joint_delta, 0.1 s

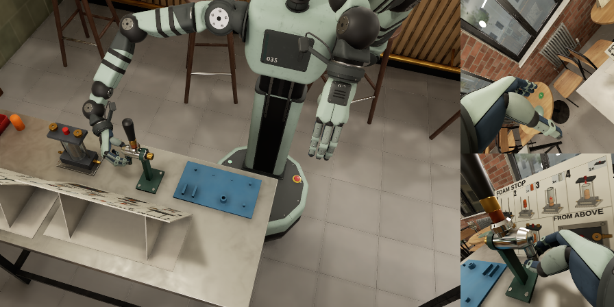R joints 27 77 117 70 -5 -52 -41, 463 -409 105, 6 91 -41, 100 -7 0, 13, tips 14 26 104, 20 51 105, 5 51 105, -8 35 48. L joints 156 5 44 64 63 -44 -32, 553 113 550, 0 0 -100, -100 0 0, 81, tips 13 10 103, 18 -89 104, 3 -89 105, -11 -90 102. Torso joints 833. Base. Camera 1042 43 1126, -56 -12 -82, -27 96 4

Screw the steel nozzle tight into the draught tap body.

R506496499487503488494487t499514495i499493498m500494497r500500500 L501499501500501500501500 B500500500
